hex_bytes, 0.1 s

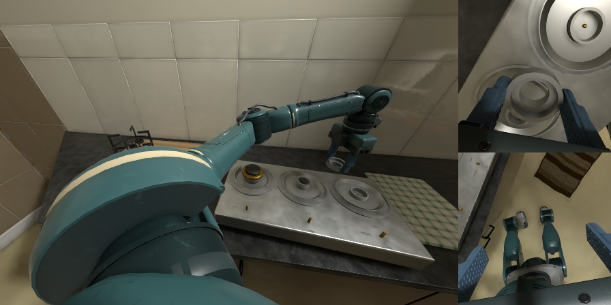R 377 16 4, 0 100 0, 50 0 -87, 110. L 359 315 399, -1 100 0, 15 0 -99, 56. Base. Head 60 34. Camera 495, 0 56 83, 100 0 0

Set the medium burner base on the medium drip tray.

8008008008008008000008C789E8457F67FF7A7883800800800800800
